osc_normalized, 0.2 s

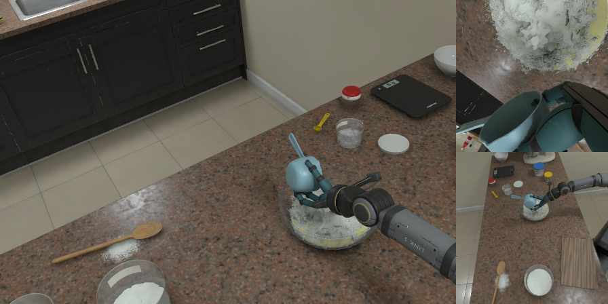R 307 -571 1080, 71 -67 21, 28 0 -96, 74, tips 13 -4 105, 17 84 106, 3 81 105. Camera 186 222 1834, 27 -72 -63, -96 -25 -12

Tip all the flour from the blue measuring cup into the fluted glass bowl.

[0.122, 0.036, 0.023, -0.154, 0.168, 0.049, -0.45, 0.000, 0.000, 0.000, 0.000, 0.000, 0.000, 0.000, 0.000, 0.000]
